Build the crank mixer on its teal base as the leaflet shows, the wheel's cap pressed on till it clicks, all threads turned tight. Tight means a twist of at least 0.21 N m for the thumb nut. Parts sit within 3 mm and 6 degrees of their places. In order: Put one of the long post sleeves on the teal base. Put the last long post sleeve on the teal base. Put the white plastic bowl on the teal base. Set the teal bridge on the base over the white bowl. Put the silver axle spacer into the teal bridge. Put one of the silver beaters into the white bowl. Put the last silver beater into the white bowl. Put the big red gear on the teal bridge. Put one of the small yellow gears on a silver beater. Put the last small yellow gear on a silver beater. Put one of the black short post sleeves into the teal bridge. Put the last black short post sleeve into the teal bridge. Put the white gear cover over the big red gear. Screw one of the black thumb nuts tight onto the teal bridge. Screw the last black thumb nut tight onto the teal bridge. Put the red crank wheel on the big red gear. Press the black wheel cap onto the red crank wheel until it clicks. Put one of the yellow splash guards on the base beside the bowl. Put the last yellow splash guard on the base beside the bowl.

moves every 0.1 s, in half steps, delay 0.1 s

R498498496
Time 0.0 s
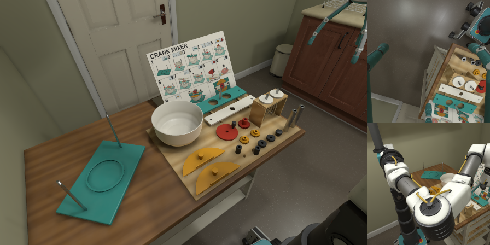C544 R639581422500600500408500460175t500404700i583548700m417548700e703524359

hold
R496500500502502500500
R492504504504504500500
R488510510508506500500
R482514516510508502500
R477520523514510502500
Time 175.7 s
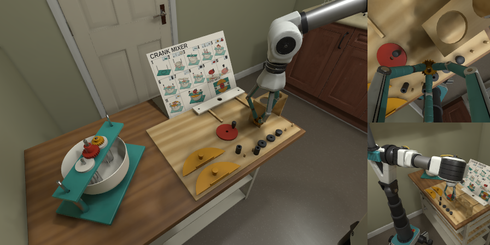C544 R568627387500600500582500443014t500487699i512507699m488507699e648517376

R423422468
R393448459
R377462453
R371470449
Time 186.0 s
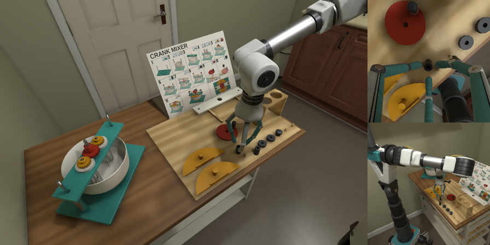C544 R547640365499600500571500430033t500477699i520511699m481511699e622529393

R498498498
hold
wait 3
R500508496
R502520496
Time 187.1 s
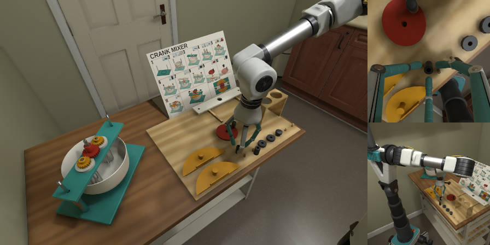C544 R547644365500600500571500430032t500477699i519511699m481511699e620530394

Rt500504499i493496498m506496498
Rt500501500i499499500m501499500
Rt500503501i497498501m503498501
Rt500502501i498499501m502499501
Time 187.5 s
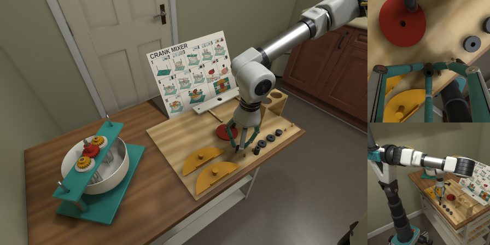C544 R547646365500600500571500430019t500482699i513507698m487508698e619531394

Rt500504500m503498500
Rt500502499i497499499
Rt500506498i492496497m508496497
Rt500509497i487492495m513493495
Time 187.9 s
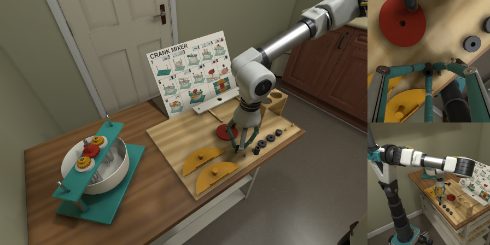C544 R547646365499600500571500430016t500485699i512507699m488507700e619531394

Rt500510496i486492494m514492494
Rt500510497i487492495
R502484496m512492495
R500460496
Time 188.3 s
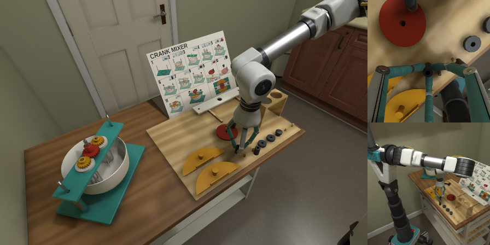C544 R547646365500600500571500430014t500485699i511506699m489507699e620531394

R490430496
R474402499
R446396499
R416406504500502498500
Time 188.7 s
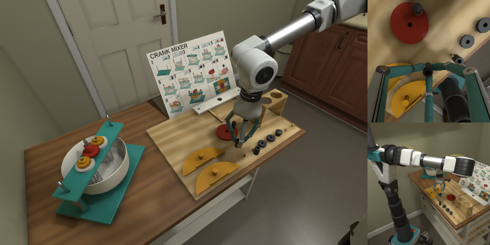C544 R544633365499600500571501430014t500485699i511506699m489507699e621528393

R392428505
R376444505500504498500e393524531
R370452505
R368456505
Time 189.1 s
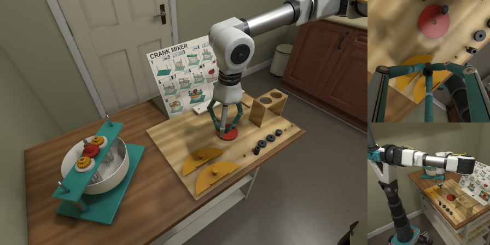C544 R525622367500600500570500429014t500485699i511506699m489507699e605532398

R368456505502502502500m511491495
R368458505502504502500
R368458505
R368458505e386498497
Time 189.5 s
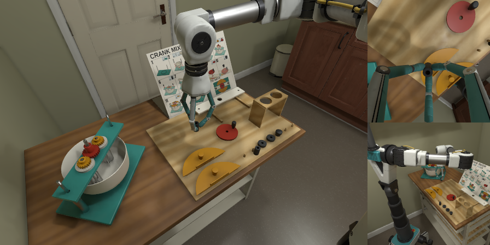C544 R505616368500600500569500428014t500485699i511506699m489506699e589535400

R368458505500502500500
R368458505
R370458505500504502500
R370458505502504502500
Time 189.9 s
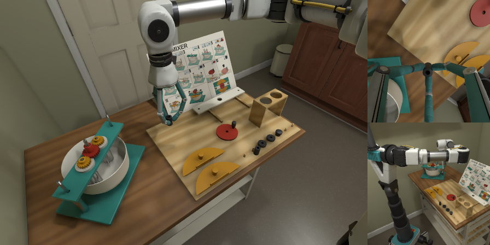C544 R483610370501600500568499427014t500485699i511506699m489506699e569534399

R370456505502504502500
R368456505
R368456505502502502500
R368458505502504502500i489492495
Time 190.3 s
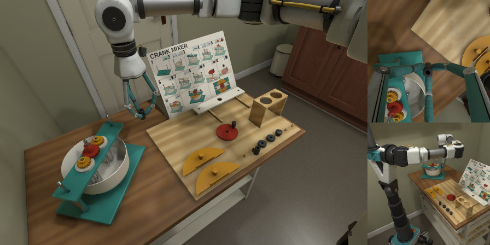C544 R458602372501600500567499425014t500485699i511506699m489506699e544532392

R374460503
R382460503
R402474502502502502500
R432492502
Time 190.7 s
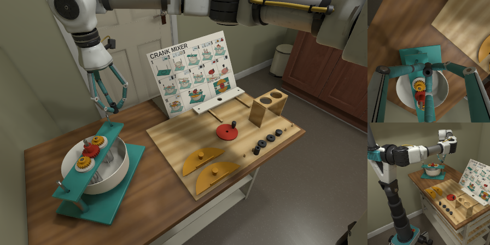C544 R440597373501600500566499424014t500485699i511506699m489506699e530530384

R464508501
R486508500
hold
hold
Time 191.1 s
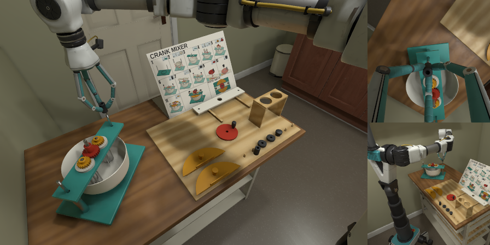C544 R433598374500600500565500424014t500485699i511506699m489506699e522529379

hold
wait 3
R504498496
hold
hold
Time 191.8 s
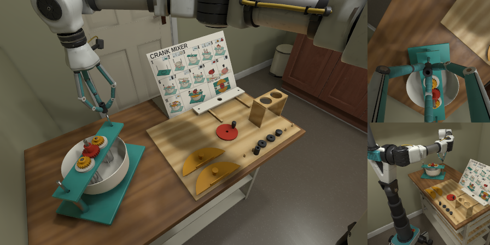C544 R433598374500600501565500424014t500485699i511506699m489506699e522529379

hold
Rm511490495
R502502496
R502506496
R502510496
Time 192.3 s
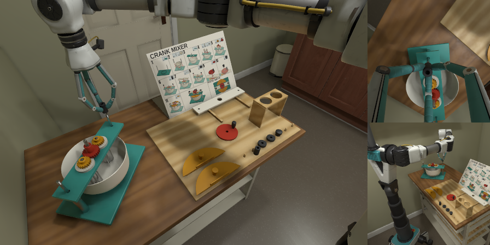C544 R433598374500600500565500424014t500485699i511506699m489506699e522529379

R500510496
R500512496i490492496
R500512496
R502510496
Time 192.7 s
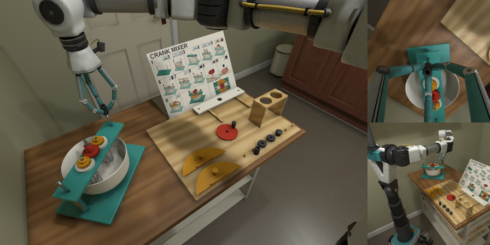C544 R433600374500600500565500424014t500485699i511506699m489506699e522531379

hold
hold
R502498498
hold
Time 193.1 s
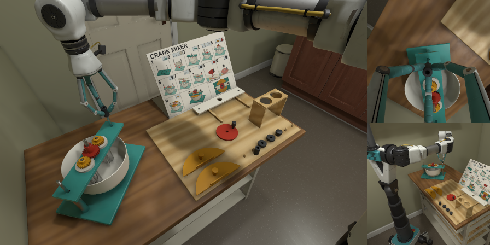C544 R433602374500600501565500424014t500485699i511505699m489506699e522531379

hold
R500522496
R500548496
R502568496
R502568498t500508498i492494497m508494497
R502546498t500503499i497498499m503498499
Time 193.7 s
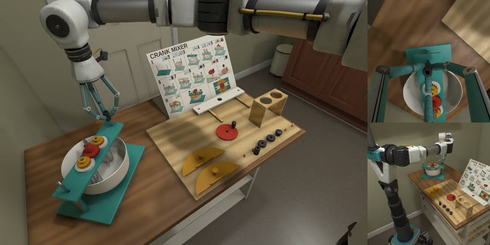C544 R433610374500600500565500424014t500485699i511505699m489506699e522535378

R502524498t500499500i501500500m499500500
Rt500499500i501501500m499500500
R502500496t500498500i501501500m498501500
Rt500498500i502501500m498501500
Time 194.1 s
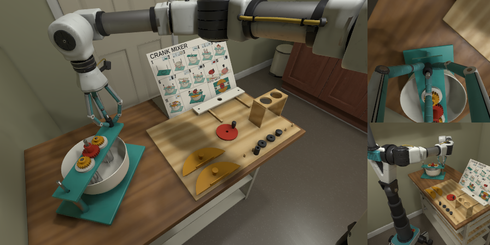C544 R433614374500600500565500424017t500483699i512506699m488507699e522537378

Rt500494500i506503500m494503500
Rt500495500i506504500m494504500
Rt500497500
Ri502502500
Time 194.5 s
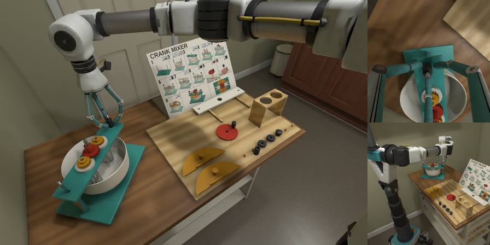C544 R433615374500600501565500424028t500478699i517509699m483509699e522537378

R502484498i501501500
R502460498
R504432496
R506414496
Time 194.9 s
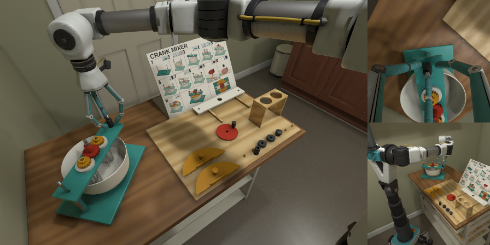C544 R433611374500600500565500424032t500477699i519511699m481511699e523535379

R526424493
R552452493
R584488492
R610512491
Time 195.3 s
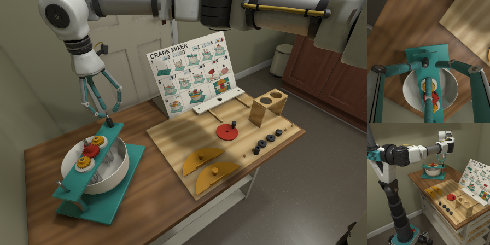C544 R436601374500600501565501424032t500477699i519511699m481511699e526531381

R628526489
R636532487
R636532487
R636532487e617508545
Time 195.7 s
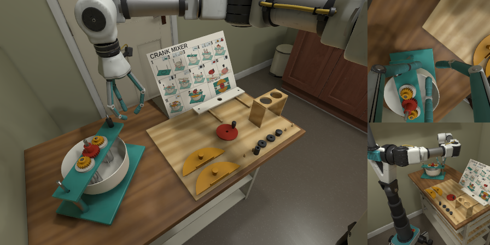C544 R455604372499600501565502424032t500477699i519511699m481511699e543534392

R636532487
R636532487
R636532487
R636532487
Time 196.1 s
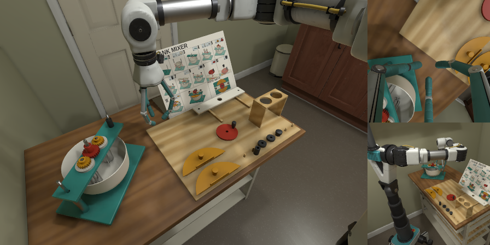C544 R478610370499600501565501424032t500477699i519511699m481511699e562535398

R636532487
R636532487
R636532487
R636532487
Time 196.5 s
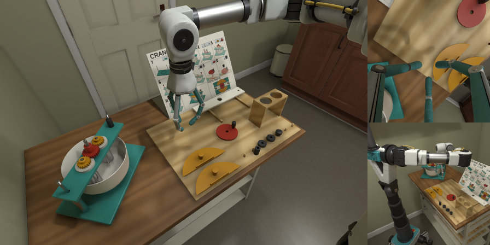C544 R500616368499600501565501424032t500477699i519511699m481511699e583535401

R636532487
R636532487
R636532487
R636532487
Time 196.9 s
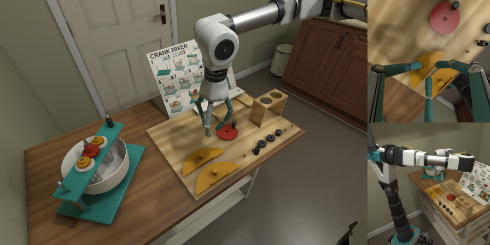C544 R526622366499600501565501424032t500477699i519511699m481511699e609532397

R636532487
R636530487
R630534487e621452443
R620542489e601456444
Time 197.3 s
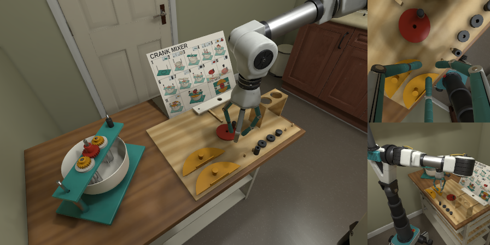C544 R545628365499600501565501424032t500477699i519511699m481511699e625526392

R594552490
R562558493
R532550493
hold
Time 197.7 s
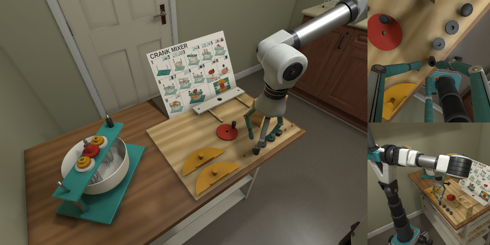C544 R563636363500600501565501424032t500477699i519511699m481511699e637521385

hold
R500502498
hold
hold
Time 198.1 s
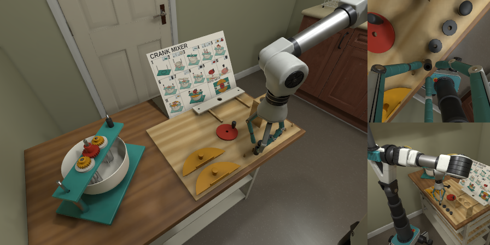C544 R564640363500600500565500424032t500477699i519511699m481511699e637521385

hold
hold
R498498498
R496498498
hold
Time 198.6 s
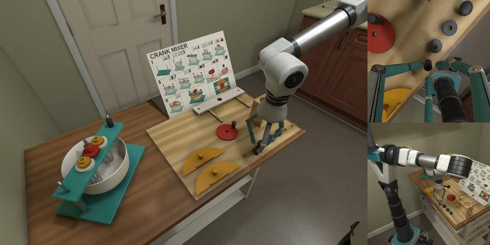C544 R564640363500600500565500424032t500477699i519511699m481511699e636521385

hold
hold
R500510496
R500522496
R502532496
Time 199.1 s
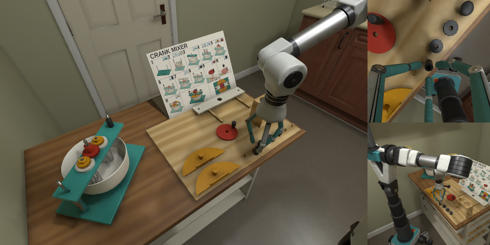C544 R564640363500600501565500424032t500477699i519511699m481511699e636521386

R502534498t500503500i498499500m502499500
R502526496t500508500i493496500m507496500
Rt500502500i498499500m502499500
R500504498500500500500t500506498i492495498m508496498
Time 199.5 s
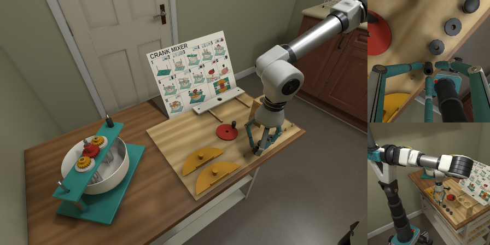C544 R564646363500600500565500424027t500481699i517510699m483510699e633523388

Rt500503500i498499500m502499500
Ri497498501m503498501
Rt500499501i500500501m499500501
Rt500503499i495497498m505497498
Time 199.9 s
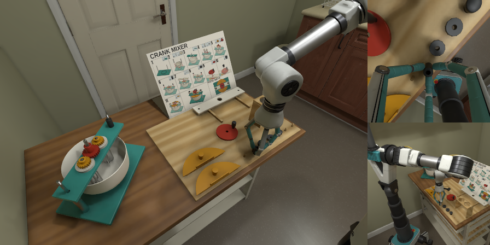C544 R564646363500600500565500424018t500484699i513508700m487508700e633524388

Rt500505498i492496497m508496497
R500500496t500508497i490494496m510494496
Rt500510497i489494496m511494496
Rt500511497i488493496m512493496
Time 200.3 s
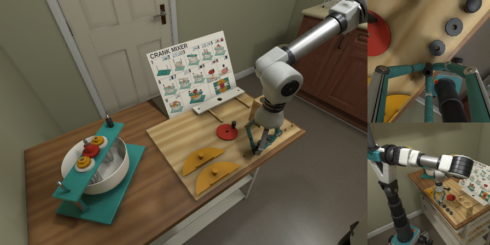C544 R564646363500600500565500424015t500484699i511506699m488507699e633524388

hold
R500486496
R500462496
R488436492
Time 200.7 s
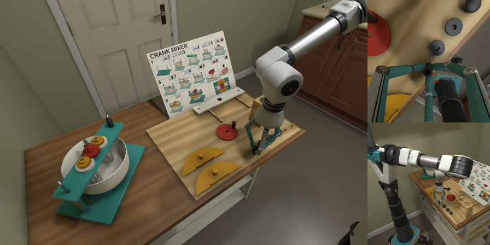C544 R564646363500600500565500424014t500486699i511506699m489507699e633523388

R468416485i488492495m512491495
R437418473
R409434464
R387450457
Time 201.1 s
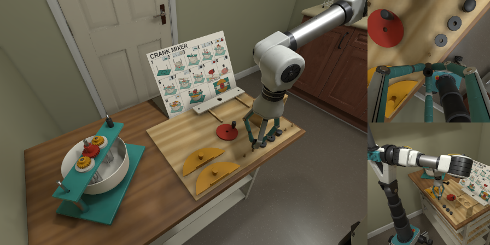C544 R556632360500600500565501424014t500486699i511506699m489507699e631524389

R375460453
R371462451
R373462449e353546538
R373464449e355534529
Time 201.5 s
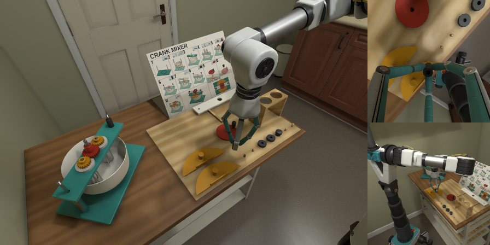C544 R537626354500600500565500424014t500486699i511506699m489507699e614531396

R375464449e352526518
R375464451e356520507
R375462451
R375462451
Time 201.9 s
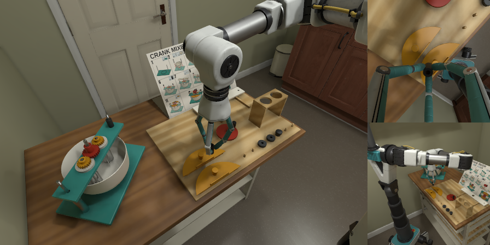C544 R513620346500600500565500424014t500486699i511506699m489507699e581538400

R375464449
R373464449500500502500
R375464449
R375462451
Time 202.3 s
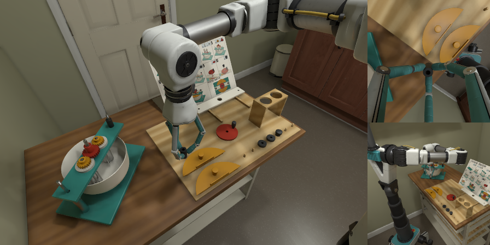C544 R494615339501600500565500424014t500486699i511506699m489507699e563539398

R375462451e385488457
R375462449
R375464451
R375464451
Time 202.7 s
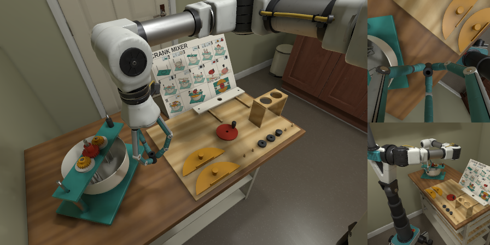C544 R473609332501600500565500424014t500486699i511506699m489507699e542538391

R375462451
R375464449
R375462451
R375464451
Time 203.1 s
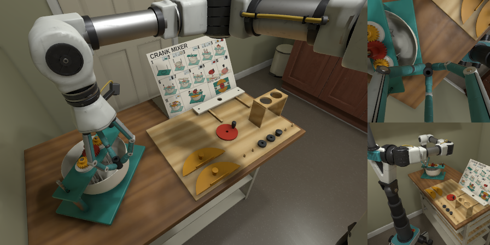C544 R452603324501600500565499424014t500486699i511506699m489507699e524535379

R375462451
R379464451
R387466455
R407478462
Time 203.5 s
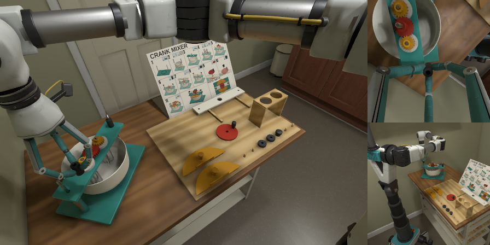C544 R431598317501600500565499424014t500486699i511506699m489507699e508532364

R435496474
R464510485
hold
R496504496
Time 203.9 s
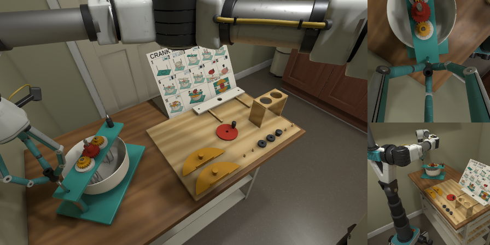C544 R420597313501600500565500424014t500486699i511506699m489507699e500529352

hold
Ri488494495m511491495
hold
hold
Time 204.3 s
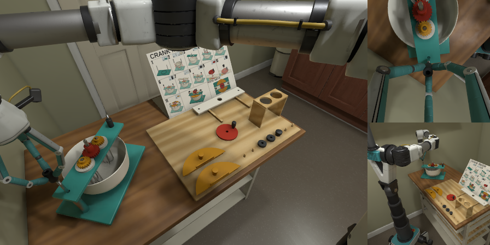C544 R419598313500600500565500424014t500486699i511507699m488506699e500530352

hold
R504498496
hold
hold
hold
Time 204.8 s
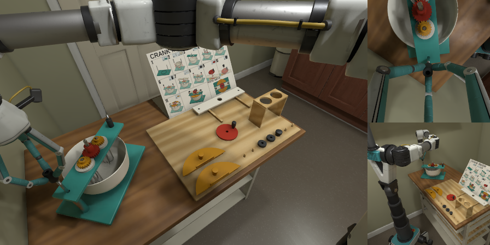C544 R419598313500600500565500424014t500486699i511507699m488506699e500530352

R502498498i489492496m512492495
R502502500
R502506502
R502510500
R502510500
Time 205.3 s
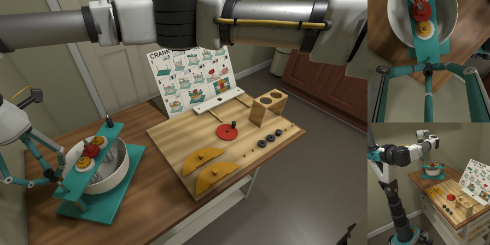C544 R419598313500600500565500424014t500486699i511506699m488506699e500530352

R502512498
R502512498
R502512496
hold
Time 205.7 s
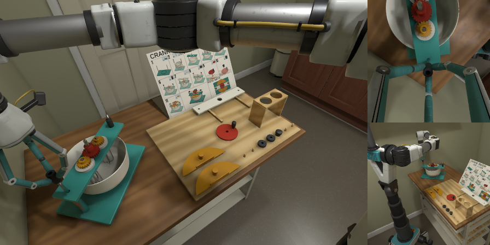C544 R420601313500600500565500424014t500486699i511506699m488506699e500531352

hold
hold
hold
R500524498
R500548498
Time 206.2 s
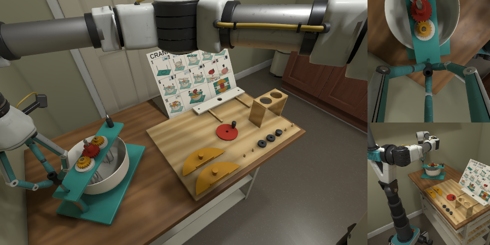C544 R420602313500600500565500424014t500486699i511506699m488506699e500532352

R502568498
R502568498t500507498i491495497m509494497
R502548498t500502499i497498499m503498499
R502526498t500499500i501500500m499500500
